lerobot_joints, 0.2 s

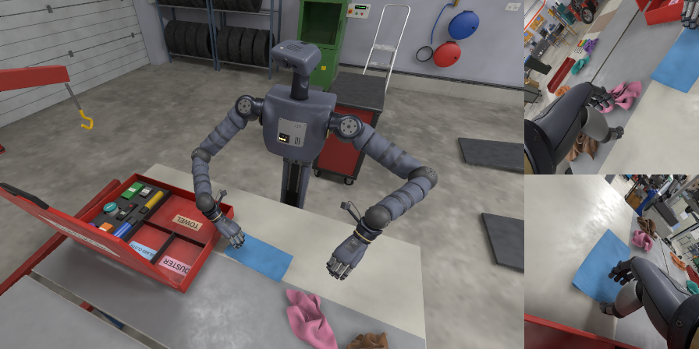R joints 36 36 -49 92 79 -65 -54, 495 -113 48, 4 5 -100, 8 100 5, 51, tips 15 15 124, 21 80 125, 4 80 125, -13 79 122, -27 81 110. L joints 40 70 -43 109 73 -57 3, 519 316 183, 1 0 -100, -87 50 -1, 50, tips 15 -15 125, 21 -79 126, 4 -79 126, -13 -80 122, -28 -82 110. Torso joints 768. Base. Camera 1011 228 982, -69 -28 -67, -38 92 1
{"right_j1.pos": 36.1, "right_j2.pos": 36.5, "right_j3.pos": -48.5, "right_j4.pos": 91.9, "right_j5.pos": 79.2, "right_j6.pos": -65.4, "right_j7.pos": -53.5, "right_grip.pos": 53, "right_thumb_x.pos": 14.8, "right_thumb_y.pos": 14.6, "right_thumb_z.pos": 124.3, "right_index_x.pos": 21.3, "right_index_y.pos": 80.2, "right_index_z.pos": 125.2, "right_middle_x.pos": 3.7, "right_middle_y.pos": 80.5, "right_middle_z.pos": 125.4, "right_ring_x.pos": -12.7, "right_ring_y.pos": 79.3, "right_ring_z.pos": 121.6, "right_little_x.pos": -27.1, "right_little_y.pos": 81.2, "right_little_z.pos": 109.5, "left_j1.pos": 39.8, "left_j2.pos": 69.8, "left_j3.pos": -42.7, "left_j4.pos": 109.3, "left_j5.pos": 73.4, "left_j6.pos": -56.6, "left_j7.pos": 2.8, "left_grip.pos": 52, "left_thumb_x.pos": 14.8, "left_thumb_y.pos": -14.6, "left_thumb_z.pos": 124.5, "left_index_x.pos": 21.3, "left_index_y.pos": -79.2, "left_index_z.pos": 125.6, "left_middle_x.pos": 3.8, "left_middle_y.pos": -79.3, "left_middle_z.pos": 125.8, "left_ring_x.pos": -12.8, "left_ring_y.pos": -79.8, "left_ring_z.pos": 121.7, "left_little_x.pos": -27.8, "left_little_y.pos": -81.8, "left_little_z.pos": 109.6, "t1.pos": 768.0, "forward.pos": 0.0, "left.pos": 0.0, "turn_left.pos": 0.0}

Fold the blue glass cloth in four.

{"right_j1.pos": 35.5, "right_j2.pos": 35.9, "right_j3.pos": -48.3, "right_j4.pos": 89.5, "right_j5.pos": 80.2, "right_j6.pos": -64.6, "right_j7.pos": -56.1, "right_grip.pos": 48, "right_thumb_x.pos": 14.8, "right_thumb_y.pos": 17.6, "right_thumb_z.pos": 124.3, "right_index_x.pos": 21.3, "right_index_y.pos": 77.7, "right_index_z.pos": 125.2, "right_middle_x.pos": 3.7, "right_middle_y.pos": 79.5, "right_middle_z.pos": 125.3, "right_ring_x.pos": -12.7, "right_ring_y.pos": 76.3, "right_ring_z.pos": 121.6, "right_little_x.pos": -27.1, "right_little_y.pos": 79.2, "right_little_z.pos": 109.5, "left_j1.pos": 39.8, "left_j2.pos": 69.8, "left_j3.pos": -42.7, "left_j4.pos": 109.4, "left_j5.pos": 73.4, "left_j6.pos": -56.6, "left_j7.pos": 2.8, "left_grip.pos": 52, "left_thumb_x.pos": 15.0, "left_thumb_y.pos": -14.9, "left_thumb_z.pos": 124.5, "left_index_x.pos": 21.3, "left_index_y.pos": -79.4, "left_index_z.pos": 125.6, "left_middle_x.pos": 3.8, "left_middle_y.pos": -78.6, "left_middle_z.pos": 125.8, "left_ring_x.pos": -12.7, "left_ring_y.pos": -80.0, "left_ring_z.pos": 121.7, "left_little_x.pos": -27.7, "left_little_y.pos": -81.4, "left_little_z.pos": 109.6, "t1.pos": 767.9, "forward.pos": 0.0, "left.pos": 0.0, "turn_left.pos": 0.0}
